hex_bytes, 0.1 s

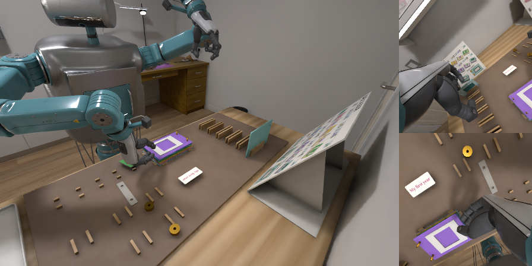R -146 362 479, 42 50 76, -28 87 -41, 12, tips 15 33 124, 21 61 125, 4 60 126. L 20 98 647, -1 100 -2, -72 1 70, 35, tips 16 -12 111, 16 -81 112, 6 -44 74. Base. Camera 1230, 2 52 86, 100 -4 0

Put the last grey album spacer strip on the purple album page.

7E9793786800800800E06800800800800800800800800800800800800800800800A2D800800800800800800800800800800800800
